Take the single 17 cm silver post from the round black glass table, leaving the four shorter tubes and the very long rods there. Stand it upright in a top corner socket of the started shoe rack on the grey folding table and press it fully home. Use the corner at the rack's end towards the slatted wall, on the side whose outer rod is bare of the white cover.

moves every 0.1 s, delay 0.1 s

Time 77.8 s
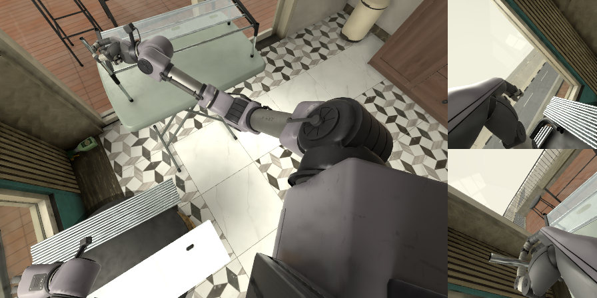C569 R395617374411504454456524586001t516534608i522555609m505545563r488543556l472540551e514635331 L373668216462591484592539502096t515512623i526395624m505394625r484394622l460398603e484653185

R501500496
R502501496
R502501497
R502500497
R501500498
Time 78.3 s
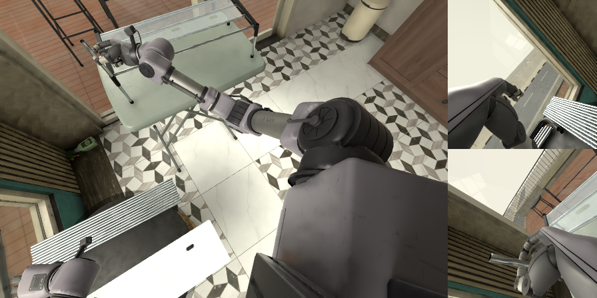C569 R396617372412504454456524586001t516534608i522555609m505545563r488543556l472540551e515637330 L373668216462591484592539502096t515512623i526395624m505394625r484394622l460398603e484653185

hold
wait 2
R500502500
R499503500
R499504500
R500504500500500500500
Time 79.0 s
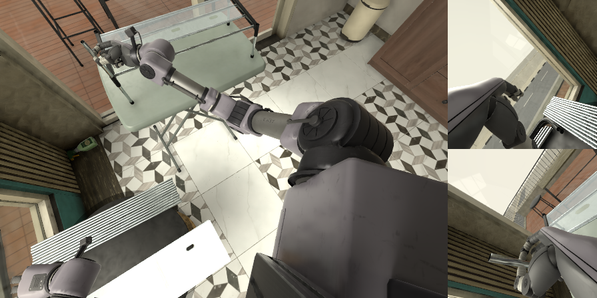C569 R396618371412504454456524586001t516534608i522555609m505545563r488543556l472540551e515637330 L373668216462591484592539502096t515512623i526395624m505394625r484394622l460398603e484653185

hold
R500504500
hold
R500505500
hold
hold
R501504499
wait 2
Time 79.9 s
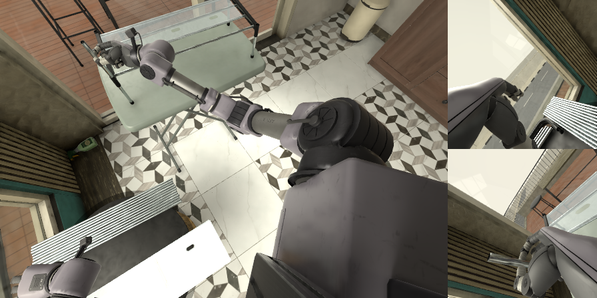C569 R396618371412504454456524586001t516534609i522555609m505545563r488543556l472540551e516637330 L373668216462591484592539502096t515512623i526395624m505394625r484394622l460398603e484653184

Rt501511495
R500505500
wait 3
R501501500t502508496i499493496
R501502499t501503499i500498499
Rt500499500i500501500
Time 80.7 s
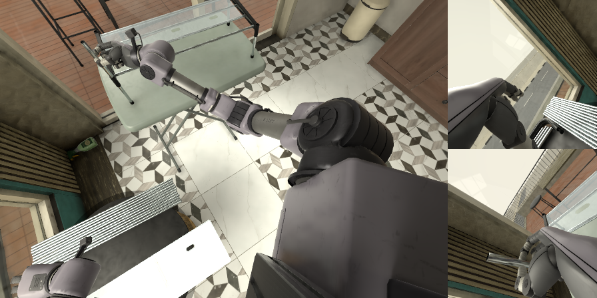C569 R396618371412504454456524586001t515534608i522555609m505545563r488543556l472540551e516637330 L373668216462591484592539502096t515512623i526395624m505394625r484394622l460398603e484653184

R500502500
R500501500t500499500
Rt500499500i500500499
R501499500t500497500i500503500
R502500501t501493500i501509499m500499503r500499503l500499502
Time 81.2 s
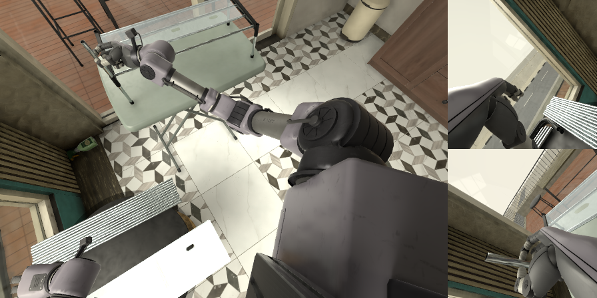C569 R396618371412504454456524586004t515532609i522558609m505545563r488543556l472540551e516637330 L373668216462591484592539502096t515512623i526395624m505394625r484394622l460398603e484653185

R505500502t501490501i501513500m500499506r500498506l500499504
R507499503t501491499i501512500m500500507r500497507l500499504
R509497503501500500500t500490501i501510501m500500506r500498506l500499505
R510495503t500492500i501507500m500500506r500499504
R511492505503499499500t500496500r500500503l500499503
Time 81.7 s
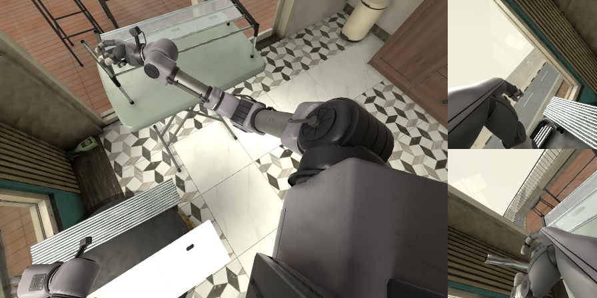C569 R399618373412504454456524587024t515519609i523573610m505544571r489540563l473539557e518637331 L373668216462591484592539502096t515512623i526395624m505394625r484394622l460398603e484653185

R512490506504499498500l500499502
R511487506506499498500
R510486505507499497500
R509486504508498497500
R508487503508498497500
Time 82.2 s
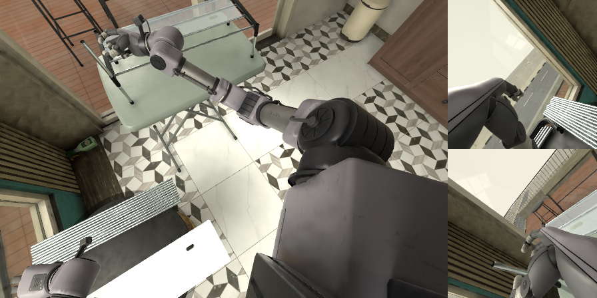C569 R405611376413513453455516588028t515517608i524576609m505544574r489540566l473538559e524634338 L373668216462591484592539502096t515512623i526395624m505394625r484394622l460398603e484653184

R506490502507499497500
R504493501504499498500
R502497500502499499500
R501499501501500500500
R500500500
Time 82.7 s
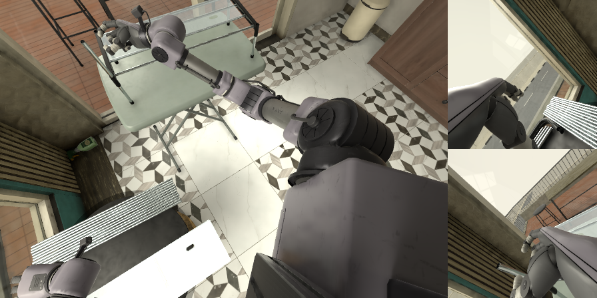C569 R407608376414520453454511588028t515517608i524576609m505544574r489540566l473538559e526632340 L373668216462591484592539502096t515512623i526395624m505394625r484394622l460398603e484653185

hold
hold
Rt513507503i501508504m500500506r500500502
Rt537527501i502527508m500510532r500499516l500499506
Rt549550490i505551498m500553551r499525547l499507528
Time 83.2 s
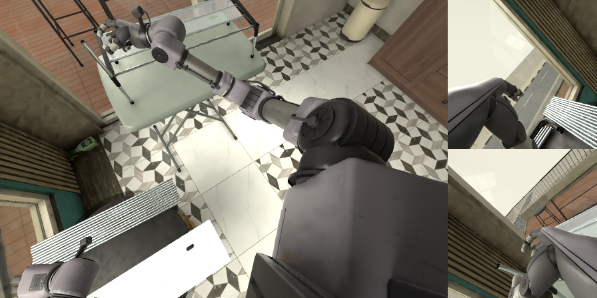C569 R407608376414519453454511588027t522520610i524581612m505543578r489540567l473538559e526632340 L373668216462591484592539502096t515512623i526395624m505394625r484394622l460398603e484653185

Rt537565473i506556483m500597529r494576547l492542544
Rt505565464i504538481m500598495r492598519l484579524
Rt493540473i502515489m500561476r492582485l484577497
Rt487519488i500504497m500521485
Ri500502498m500506495
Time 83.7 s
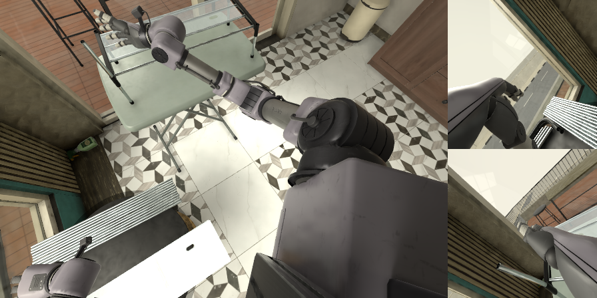C569 R407608376414519453454511588031t561601575i530641599m505652604r480642601l457618589e526632340 L373668216462591484592539502096t515512623i526395624m505394625r484394622l460398603e484653185

Rt494503499i500502498r500503496
R500499501501499499500m500501499r500502497l500501499
R500499502503499499500
R499497502506499498500r500499500
R498497501509499497500r500499501
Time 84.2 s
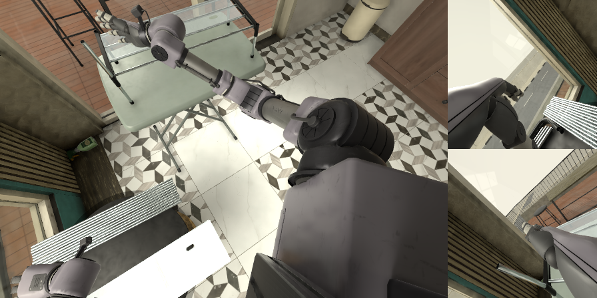C569 R407608377415522453453508588029t555604574i530643597m505653602r480646596l456622585e526631341 L373668216462591484592539502096t515512623i526395624m505394625r484394622l460398603e484653185

R497495501511498496500
R497494501513497495500
R497493501514497494500
R496493500515498494500
R495494499515498494500
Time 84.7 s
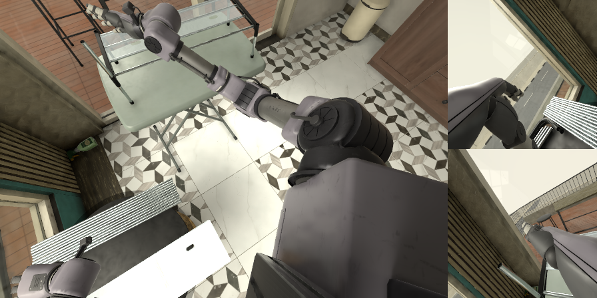C569 R406606377420542457449491586029t555604574i530643597m505654602r480645597l456622585e520629341 L373668216462591484592539502096t515512623i526395624m505394625r484394622l460398603e484653185

R494494497515497494500
R493495497515497494500
R493495497515497494500
R493496496515497494500
R493497496515497494500
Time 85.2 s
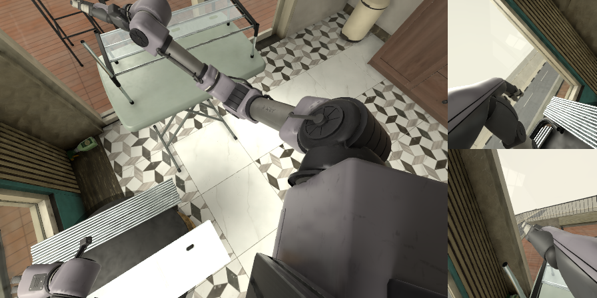C569 R402604376427561467443474578029t555604574i530643597m505654602r480645597l456622585e511627338 L373668216462591484592539502096t515512623i526395624m505394625r484394622l460398603e484653185

R493498495515497494500
R492499495515497494500
R492501495515497494500
R492501495516497494500
R492503494515498494500
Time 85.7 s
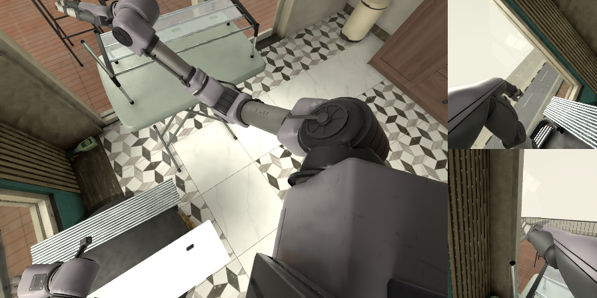C569 R399604374436574481436461566029t555604574i530643597m505654602r480645597l456622585e504626334 L373668216462591484592539502096t515512623i526395624m505394625r484394622l460398603e484653185

R492503494515498494500
R493505495515497494500
R493506496515497494500
R492507496515497494500
R492507495515497494500
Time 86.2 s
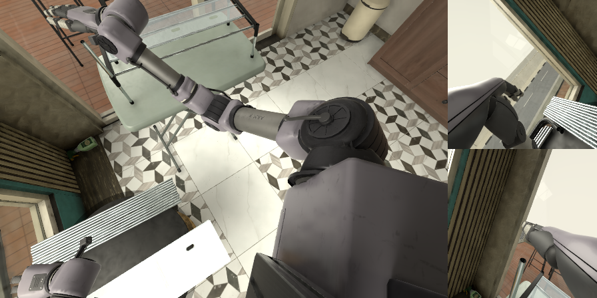C569 R395607372445584502427452549029t555604574i530643597m505654602r480645597l456622585e495627326 L373668216462591484592539502096t515512623i526395624m505394625r484394622l460398603e484653185

R493508496515497494500
R494509498514497495500
R495508499512498496500
R496507500510499496500
R497504500507499497500
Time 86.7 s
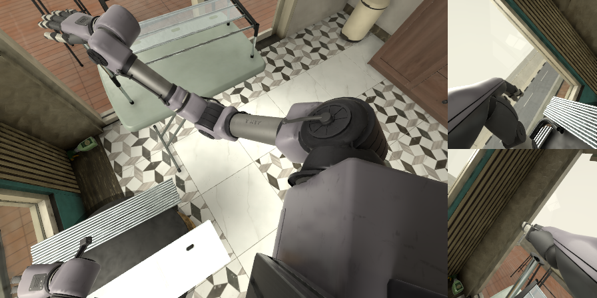C569 R392611372453586520421449534029t555604574i530643597m505654602r480645597l456622585e492627320 L373668216462591484592539502096t515512623i526395624m505394625r484394622l460398603e484653185

R498502499504499498500
R499501500
R500501500501500500500
hold
hold
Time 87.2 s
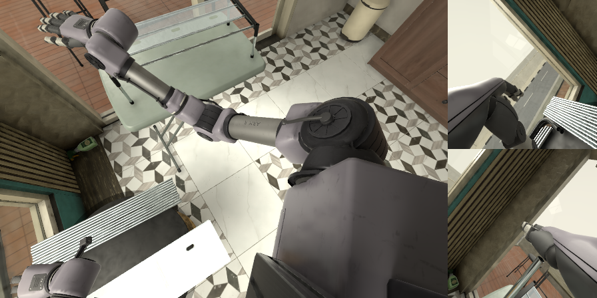C569 R392612372454586524420448531029t555604574i530643597m505654602r480645597l456622585e491628319 L373668216462591484592539502096t515512623i526395624m505394625r484394622l460398603e484653185

hold
R500502500
R500504500
R500505501
R500505501
R500505501
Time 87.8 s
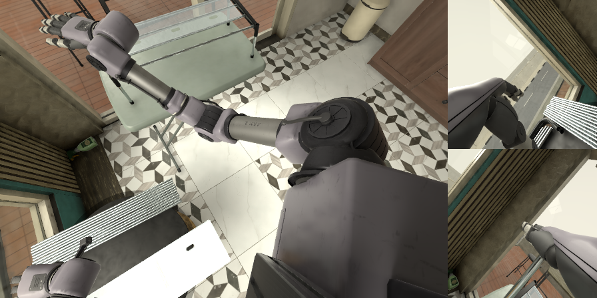C569 R392613372454586523420448531029t555604574i530643597m505654602r480645597l456622585e492628319 L373668216462591484592539502096t515512623i526395624m505394625r484394622l460398603e484653185

R499505500
R499505500
R500504500
R500503500
R500503500
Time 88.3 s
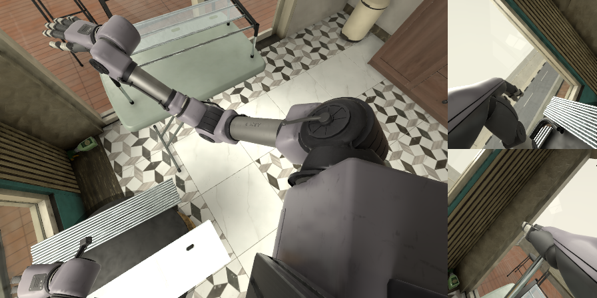C569 R392616372454586523420448531029t555604574i530643597m505654602r480645597l456622585e493629319 L373668216462591484592539502096t515512623i526395624m505394625r484394622l460398603e484653185

R500503500
R500503500
hold
R500501500
R500501500
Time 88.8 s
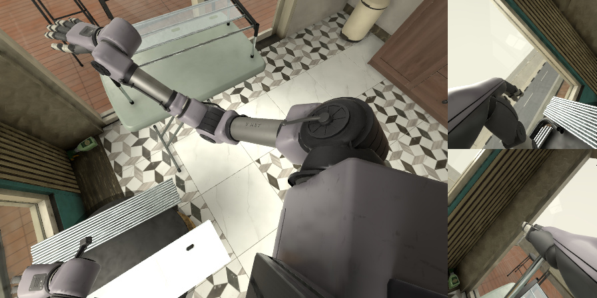C569 R392617372454586524420448531029t555604574i530643597m505654602r480645597l456622585e493630319 L373668216462591484592539502096t515512623i526395624m505394625r484394622l460398603e484653185

R500502501
R500502501
hold
R500501500
hold
R500502500
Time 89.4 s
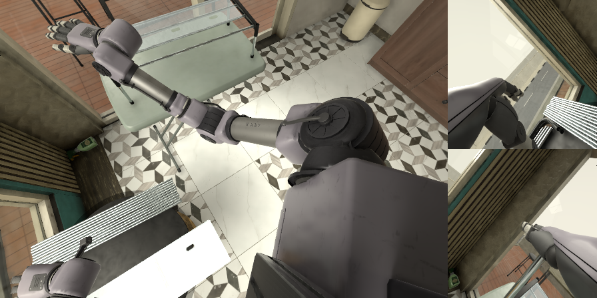C569 R392618373454586524420448531029t555604574i530643597m505654602r480645597l456622585e493630319 L373668216462591484592539502096t515512623i526395624m505394625r484394622l460398603e484653185

hold
R500502501
R500502501
hold
R500503500
R499504500
hold
R500505500
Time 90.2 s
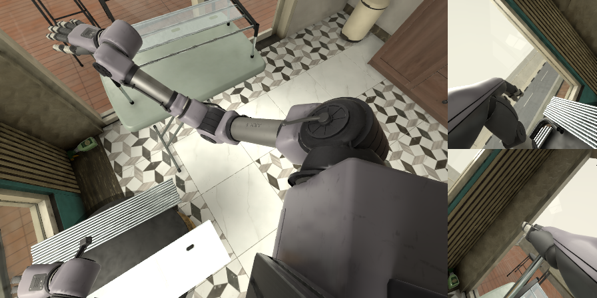C569 R391619373454585524420448531029t555604574i530643597m505654602r480645597l456622585e493630318 L373668216462591484592539502096t515512623i526395624m505394625r484394622l460398603e484653184

R500505500
hold
R500506500
hold
R500507500
R500508500
hold
R500509500
hold
R501510500
hold
R501501499500500500500
hold
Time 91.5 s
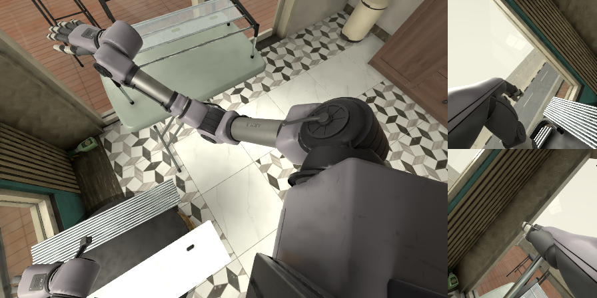C569 R391619373454585524420448531029t555604574i530643597m505654602r480645597l456622585e494630318 L373668216462591484592539502096t515512623i526395624m505394625r484394622l460398603e484653184

hold
hold
hold
hold
hold
R500504500499500499500
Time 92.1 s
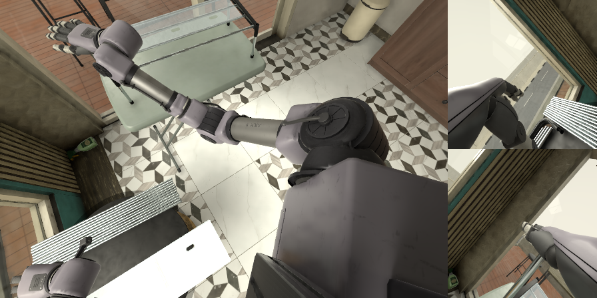C569 R391618373453585524420448531029t555604574i530643597m505654602r480645597l456622585e493630319 L373667216462591484592539502096t515512623i526395624m505394625r484394622l460398603e484653185

R500507500
R500509500
R500511500
R500514500
R500515500
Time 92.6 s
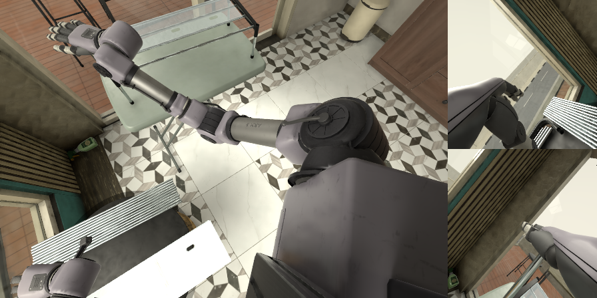C569 R391619373454585524420448531030t555604574i530643597m505654602r480645597l456622585e494630318 L373668216462591484592539502096t515512623i526395624m505394625r484394622l460398603e484653184

R501516500
R501517500
R501518500
hold
R501518499
R501519499
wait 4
R501519499
